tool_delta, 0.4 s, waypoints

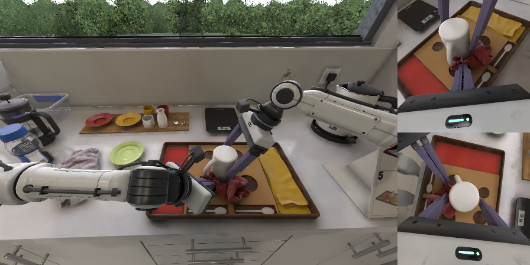R 93 393 340, -43 90 0, -3 -2 100, 100. L 33 428 271, 45 75 48, 73 0 -68, 2. Base. Head -3 39. Camera 465, 0 63 78, 100 0 0

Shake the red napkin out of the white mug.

R501500503500496503500 L500499500500500500498 B500500500
